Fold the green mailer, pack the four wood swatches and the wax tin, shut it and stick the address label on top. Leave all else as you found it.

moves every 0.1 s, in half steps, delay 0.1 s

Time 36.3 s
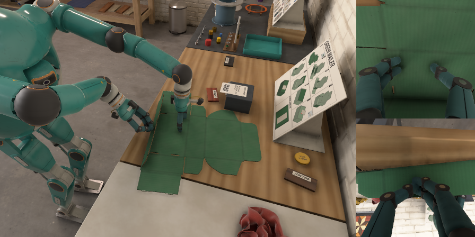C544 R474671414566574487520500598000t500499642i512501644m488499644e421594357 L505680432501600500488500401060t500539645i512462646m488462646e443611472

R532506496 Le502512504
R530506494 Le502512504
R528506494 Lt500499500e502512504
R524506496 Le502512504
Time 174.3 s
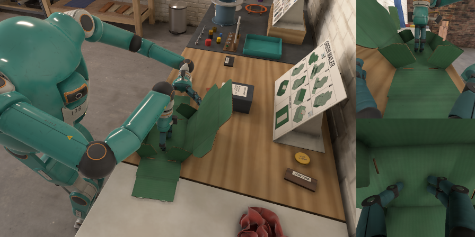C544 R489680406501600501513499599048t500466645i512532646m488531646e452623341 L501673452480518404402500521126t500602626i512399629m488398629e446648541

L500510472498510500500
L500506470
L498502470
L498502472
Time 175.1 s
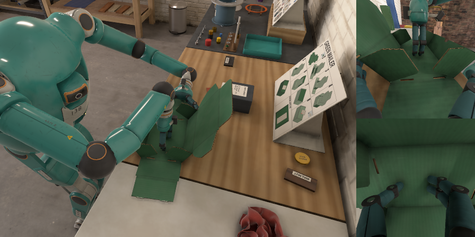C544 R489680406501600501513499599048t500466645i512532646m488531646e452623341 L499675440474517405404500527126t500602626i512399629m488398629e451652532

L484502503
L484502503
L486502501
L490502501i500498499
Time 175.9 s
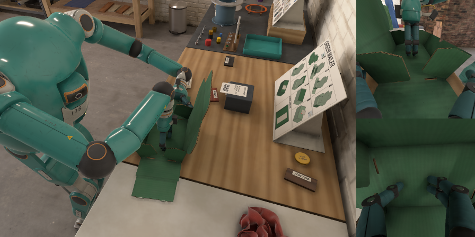C544 R489680406501600501513499599048t500466645i512532646m488531646e452623341 L493676440474517405404501527126t500602626i512395627m488398629e447653536

L494500498500498500500i500502501
L498502498500494500500
L500502496500490502500i500503502
L500502496500490502500e489498513
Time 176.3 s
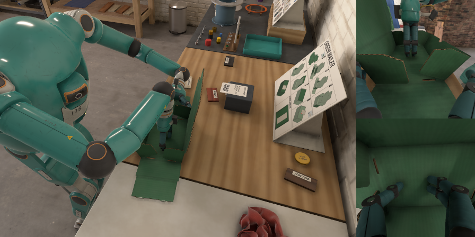C544 R489680406500600501513499599048t500466645i512532646m488531646e452623341 L492675440477517404403501524126t500602626i512398629m488398629e445653537

L500500494500492500500
L502502494500492500500
L502502494500490500500
L502502496500490500500
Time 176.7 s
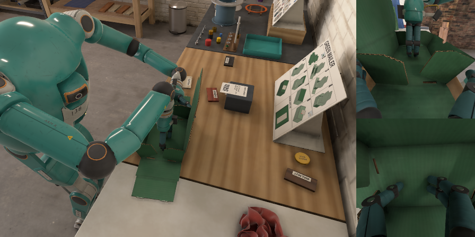C544 R489680406500600501513499599048t500466645i512532646m488531646e452624341 L492676439483517403401500517126t500602626i512399629m488398629e443653539

Li500499499
hold
L502502498
hold
hold
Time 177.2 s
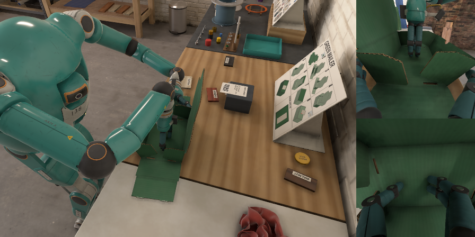C544 R489680406501600501513499599048t500466645i512532646m488531646e452624341 L492676439487517402401500514126t500602626i512399629m488398629e441654540

hold
L500500498t500499501i500501501m500501501
L500498498t500494504i500504504m500504504
L502498498t500492506i500507505m500506505
L504498500t500497502i500504503m500503502
L504498500t500499501i500504502m500502501
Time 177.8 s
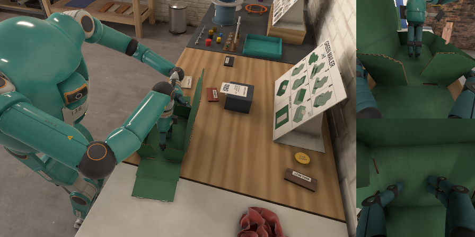C544 R489680406500600500513499599048t500466645i512531646m488531646e452624341 L492675439487517402401500513126t500598629i512400631m488401632e441654540

L504498500t500499501i500503502m500501501
L504498500m500502501
L506498502t500498502i500503502
L506500502
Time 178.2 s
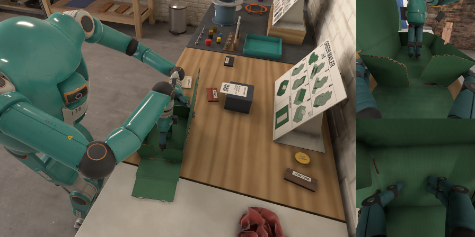C544 R489680406501600501513499599048t500466645i512532646m488531646e452624341 L493675439487517402401500514126t500596630i512403633m488403633e441653540

L506500502t500497502i500503502m500502501
Lt500496502i500504502m500503501
Lt500495503i500505502m500504502
Lt500496503i500504502m500503502
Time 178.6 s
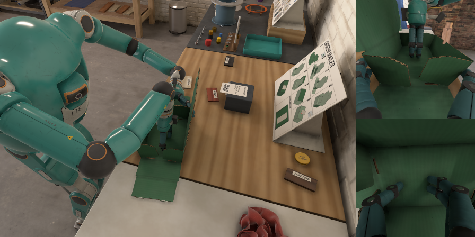C544 R489680406501600501513499599048t500466645i512532646m488531646e452624341 L493674439487517402401500514126t500594632i512406634m488407635e442653540

L502502500t500495504i500505503m500504502
Lt500493505i500506503m500506503
L502502500t500492505i500508504m500507503
Lt500492504i500508504m500506503
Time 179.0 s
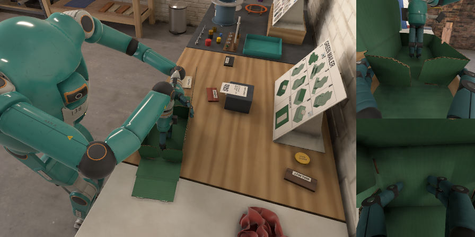C544 R489680406501600500513499599048t500466645i512531646m488531646e452624341 L494674439486517402401500514126t500590635i512410636m488411637e442653540

Lt500494504i500507504m500506503
Lt500495503m500506503
Lt500495503i500505503m500507503
Lt500493503i500506503m500508504
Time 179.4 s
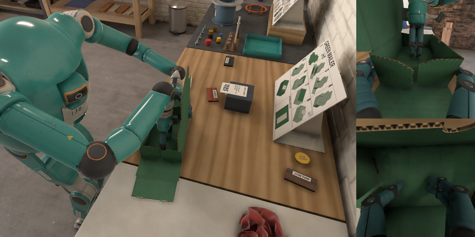C544 R489680406501600500513499599048t500466645i512531646m488531646e452624341 L494674440487517402401500514126t500584639i512417639m488417639e442653540

Lt500493503i500506503m500509504
Lt500493504i500507504m500510505
R500516496t500502500i500499500m500500501 Li500507504m500511505
R498506496t500505499i500496500m500498500
R498494496t500508499i500495500m500496500 Lt500495503i500506503m500510505
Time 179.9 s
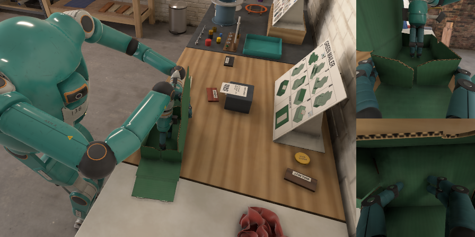C544 R489680406500600500513499599048t500466645i512531646m488531646e452624341 L494674440487517402401500513126t500582640i512418641m488419641e442653540

R498480498t500512498i500491499m500492499 Lt500498501i500503502m500507504
R500466500t500498501i500502500m500501500 Lt500499500i500500501m500505503
R500454498i500504501 Lt500501500i500498499m500502501
R500442496i500505501 Lt500501500i500498499m500501500
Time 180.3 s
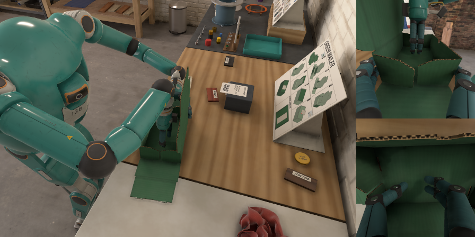C544 R489676405500600500513500599034t500475644i512525646m488526646e452622340 L494674439487517402401500514126t500584639i512419642m488420642e442653540

R500436496 Lt500501500i500498499m500499500
R500438498 Lt500498501i500501501
R498438500 Lt500498501i500501501
R497446492502500500500i500501500e501466490
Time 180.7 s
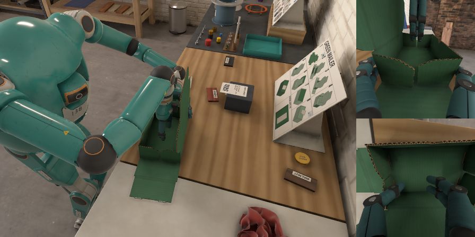C544 R489663405500600500513500599045t500468645i512530647m488530646e453615340 L494674439487517402401500514126t500586639i512417641m488418641e442653540

R493468461510500499500 Lt500499501i500502501m500500499
R490488433516500499500t500499500i500502500m500501500
R491498421520500499500i500501500 Lm500499500
R493498423522500497500t500498500i500501500m500502500 Li500501500
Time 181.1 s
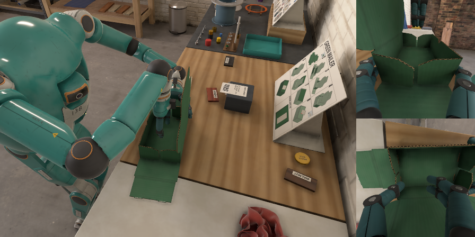C544 R488655398501600507513493599045t500468645i512531647m488531646e449612331 L494674439487517402401500514126t500586639i512417641m488418641e442653540

R491500423520500497500i500501500
R489500421520500499500i500502500
R491498421520500499500t500499500 Lt500499500
R493500423520500497500i500501500
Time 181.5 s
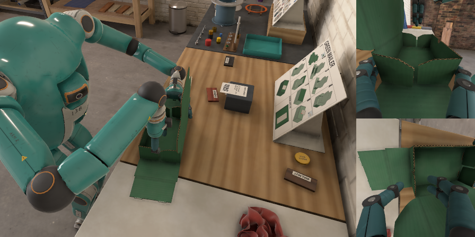C544 R486654381503597522513477597048t500467645i512532647m488532646e435614314 L494674439486517402401500514126t500586639i512417641m488416641e442653540

R490512433522500497500
R490524441522500497500
R494532443522500497500
R496534444524500498500
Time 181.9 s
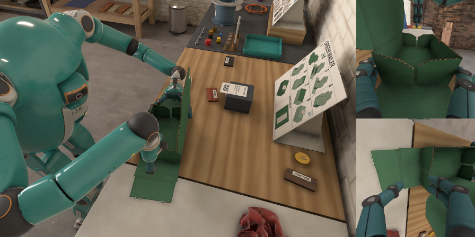C544 R484656367505592538512462592049t500466645i512533647m488532646e420616303 L494674439487517402401500514126t500586639i512417641m488416641e442653540

R494534445524500498500
R492534445522500497500
R494534443522500497500e457512485
R495536450522500497500
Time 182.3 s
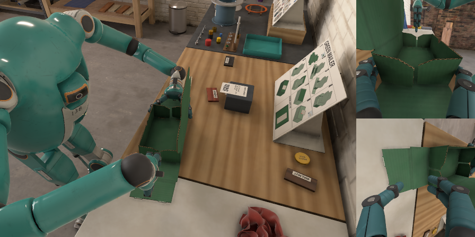C544 R482663355507584553511446584049t500466645i512533647m488532646e408620298 L494674439487517402401500514126t500586639i512417641m488416641e442653540

R500536468520500497500
R501536488516500497500
R500536500516500499500
R498534502514502499500
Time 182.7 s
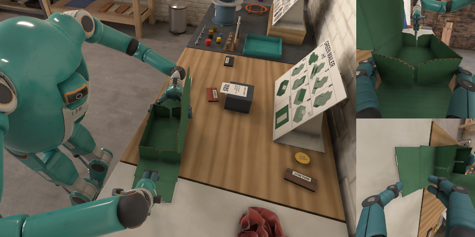C544 R482670348509575565510434575049t500466645i512533647m488532646e403625298 L494674439487517402401500514126t500586639i512417641m488416641e442653540

R500520500508502499500
R500506500
hold
hold
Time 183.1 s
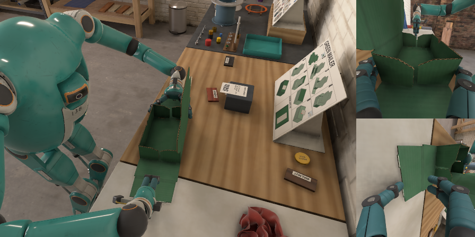C544 R482674348510570570510429570049t500466645i512533647m488532646e402629298 L494674439487517402401500514126t500586639i512417641m488416641e442653540

Lt500498501i500503501m500502500
Lt500496502i500505503m500504502
Lt500494504i500508504m500506503
Lt500491504i500509504m500508503
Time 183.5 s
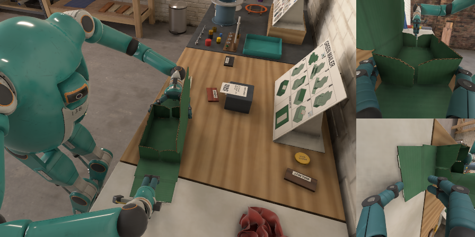C544 R482675348510570570510429570049t500466645i512533647m488532646e402629298 L494674439487517402401500514126t500585639i512419642m488418642e442653540

Lt500493504
Lt500494503
L500500500t500496502i500506503m500504502
L500494500i500504502m500503502
L498486502498500500500t500496502i500503502m500502502
L498482500t500497502i500502501
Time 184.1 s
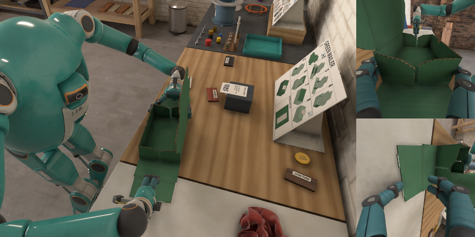C544 R482675348510571570510429570049t500466645i512533647m488532646e402629298 L494674439487517402401500514126t500585640i512420643m488420643e442653540

L498482500498500500500i500502501m500502501
L500482500496500500500t500498501i500501500m500502500
L500482502m500501500
L500482500498500502500t500498501
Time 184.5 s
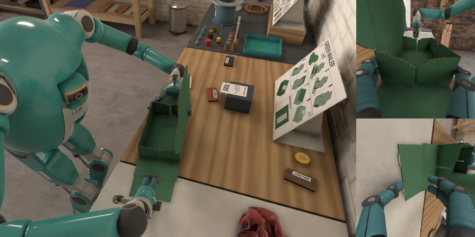C544 R482675348510571570510429570049t500466645i512533647m488532646e402629298 L493670439487515402401501514126t500585640i512419642m488419642e441652541

L500484500498500502500i500500501m500500501
L500490500498500500500
hold
Lm500502500
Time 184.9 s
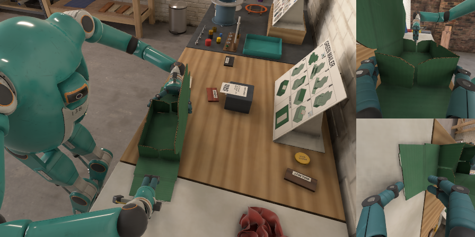C544 R482675348510571570510429570049t500466645i512533647m488532646e402629298 L493667440487514402401500514126t500584640i512418642m488417642e442652542

Li500501500m500501500
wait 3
L498500500
Lt500499500
hold
hold
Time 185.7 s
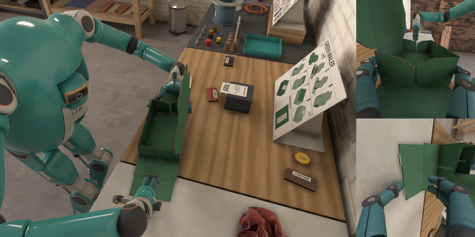C544 R482675348510571570510429570049t500466645i512533647m488532646e402629298 L493667439487514402401500514126t500584640i512418642m488418642e441652542

hold
Lt500496503i500505503m500506503
Lt500487506i500512505m500513505
Lt500478509i500520507m500521507
Lt500480507i500518505m500518506
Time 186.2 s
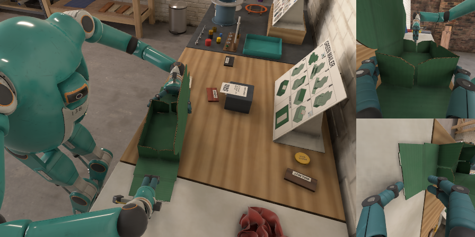C544 R482675348510571570510429570049t500466645i512533647m488532646e402629298 L493667440487514402401500514126t500584640i512420643m488420643e441652542

Lt500483507i500515505
Lt500485506i500513505m500515505
Lt500486506
Lt500486506
Lt500488505i500512504m500513505
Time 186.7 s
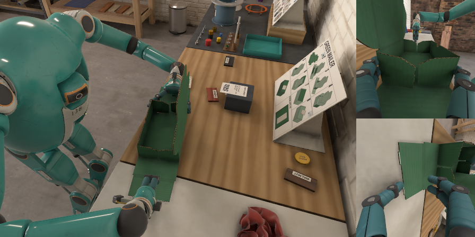C544 R482675348510571570510429570049t500466645i512533647m488532646e402629298 L493667440487514402401500513126t500584640i512422644m488422643e441652542

Lt500488505i500511504m500512505
Lt500489505i500510504
Lm500511504
Lt500489505i500508503m500510504
L500498500498500500500t500490505i500507503
L500498498494500502500m500509504
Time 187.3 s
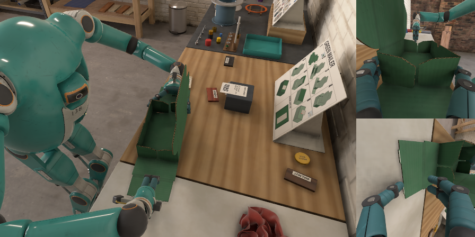C544 R482675348510571570510429570049t500466645i512533647m488532646e402629298 L493667440487514402401500513126t500585639i512423644m488422644e441652542

L502500498492500501500t500488505i500509503m500512504
L502500500492500501500t500488506
L500500500490500501500t500489505
L500500500490500501500t500488506
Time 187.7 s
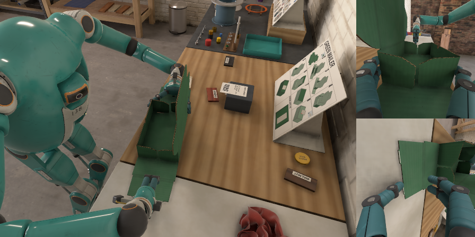C544 R482675348510571570510429570049t500466645i512533647m488532646e402629298 L493667439487509401401500513126t500585639i512423644m488422644e440654540

L500498500492500501500t500484507i500513504m500516505
L500498498492500501500t500482508i500514505m500518506
L500500498492500499500t500479509i500517506m500521507
L500500500496500500500t500484507i500512505m500516506
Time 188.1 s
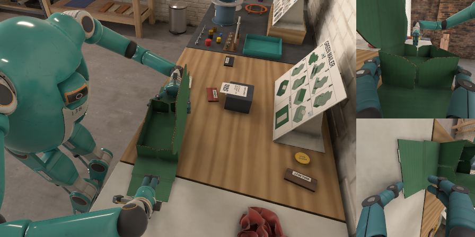C544 R482675348510571570510429570049t500466645i512533647m488532646e402629298 L493666439487502401401500513126t500586639i512424645m488423644e439657538

L500500500t500487506i500508503m500510504
Lt500489506i500506502m500507503
Rt500499500i500501500m500501500 Lt500488506i500507503m500509504
R492500501t500498500i500502500m500502500 L502498500500500504500
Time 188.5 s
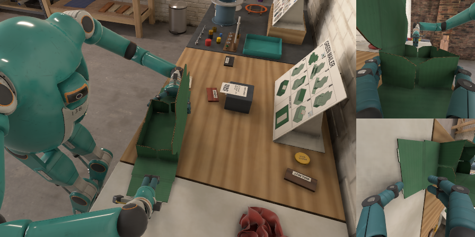C544 R482675348510571570510429570049t500466645i512533647m488532646e402629298 L494666439487501401401500513126t500586639i512424645m488423644e439657538

R482498501t500499500i500501500 L504496498501500508500m500509504
R474498502t500497500i500503500m500503500 L506494498501500512500t500490505i500506502m500508503
R470498502t500499500i500501500m500501500 L506492498501500512500t500491504i500505501m500506502
R470500504t500496500i500504500m500504500 L506492500501500512500t500492504i500504501m500505502
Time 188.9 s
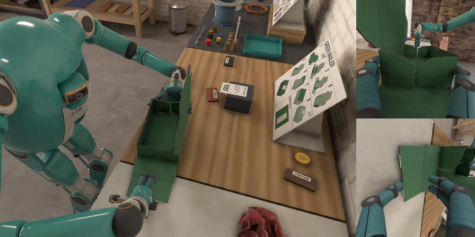C544 R478674349510571570510429570052t500465645i512534647m488534646e398628297 L494666439487501401401494513126t500585640i512423645m488422644e440657538

R472498504t500499500i500501500m500501500 L506490500501500512500i500503501e512486507
R472498506t500496500i500504500m500504500 L506492500501500514500t500490505i500506503m500508503
R472500504t500499500i500501500m500501500 L506492498501500514500t500487506i500510504m500512505
R472498504500502500500t500496500i500504500m500505500 L506492498501500512500t500487506i500512505m500514505
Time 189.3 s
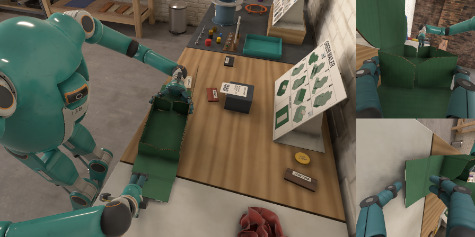C544 R472674350510571570510429570057t500462645i512537647m488536646e393626295 L496664439486501401402485513126t500584640i512421644m488420644e442654539

R470498504 L508494499501500512500e504498496
R476498502t500497500i500503500 L506496500501500510500t500488505i500511504m500513505e502502494
Lt500489505i500510503e500502498
Li500509503m500512504
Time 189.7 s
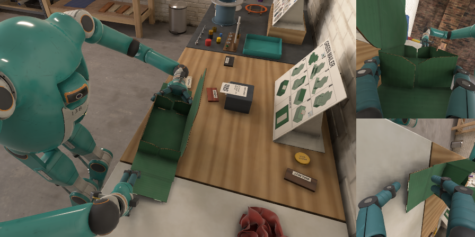C544 R466674351511571570510429570064t500459645i512540647m488540646e387623294 L497663439486501401404476513126t500584640i512422645m488422644e443654538

Lm500511504
Lt500487506i500510504m500513505
R500500504506500500500 Lt500486506
R497498510512500499500 Li500511504m500514505
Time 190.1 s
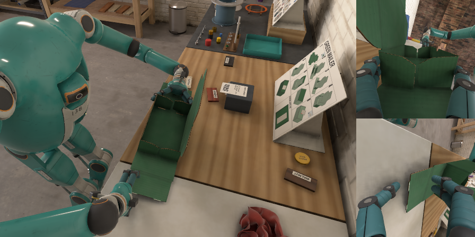C544 R466674351511570570510429570065t500459645i512541646m488541646e387623294 L497663439486501401404476513126t500585640i512423645m488422644e443654538

R497498514514500499500e494510502 Lt500487506
R499498516516500497500e496512504 Lt500488506
R501498516512500497500
R503500516 Li500510504m500512505
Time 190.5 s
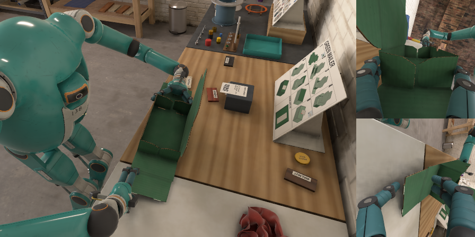C544 R466673354512562577509422561065t500458645i512541646m488541646e386626294 L497663439486501401404476513126t500585640i512423645m488422644e443654538

R503500516 Lt500488505i500508503m500510504
R501500516 Lt500489505m500509504
R501500516 Lt500490505i500507503m500508503
R501500514 Li500506502
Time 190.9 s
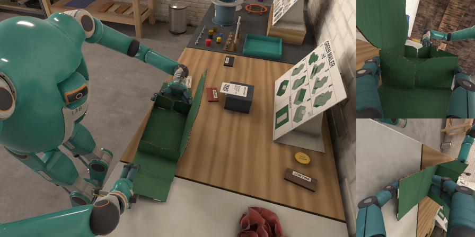C544 R466673357512562578509421561065t500458645i512541646m488541646e387627295 L497663439486501401404476513126t500585640i512423645m488422644e443654538

R503498514
R503498514 Li500506502m500508503
R501498512 Lt500491504i500505502m500507503
hold
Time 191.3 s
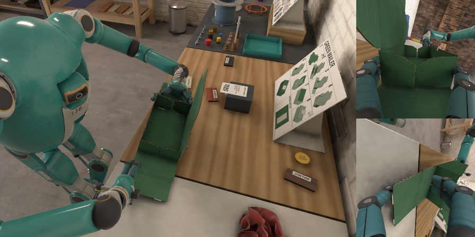C544 R467673360512562578509421561066t500458645i512541646m488541646e388628295 L497663439486501401404476513126t500585640i512422644m488421644e443654538

Li500506502m500508503
Lt500489505i500508503m500510504
Lt500488506i500510504m500512505
L498504500500500496500t500487506i500511504m500514505
L494512500503500490500i500512504
L492518499503500486500t500488506i500511504
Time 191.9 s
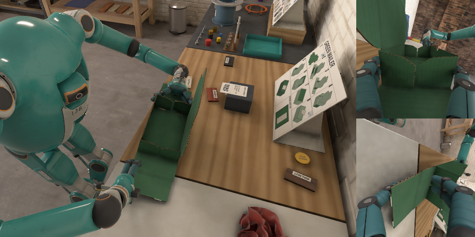C544 R467673361512561578509421561066t500458645i512541646m488541646e388628295 L497663439486501401403478513126t500585640i512423645m488422644e443654538

L492520499503500486500i500510504m500512505
L492520501503500486500t500488506i500509504
L494520502505500486500t500488506m500510504
L494520502505502486500t500489505i500507503m500508503
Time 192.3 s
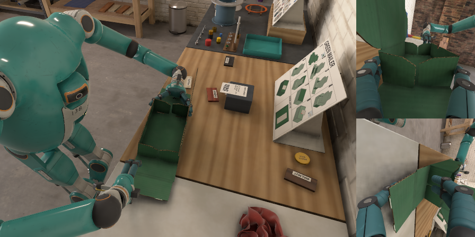C544 R467673361512561578509421561066t500458645i512541646m488541646e388628295 L495668439486505401402487513126t500586640i512423645m488423645e441655538

L492520501505502486500t500491505i500505502m500506502
L490520499503500486500t500492504i500504501m500504501
L492520497503500486500i500503501m500504501
L494514498503500490500t500494503i500503501m500503501
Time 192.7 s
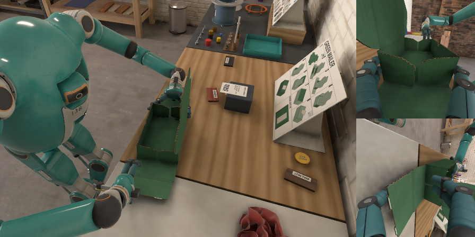C544 R467673361512561578509421561066t500458645i512541646m488541646e388628295 L493672439487509401401497513126t500585640i512422644m488422644e440656538

Lt500493503i500504502m500504502
Lt500491504i500507503m500507503
L500500500t500490505i500509504m500509504
Lt500490505i500510504m500510504
R510500499 Lt500489505i500511504m500511504
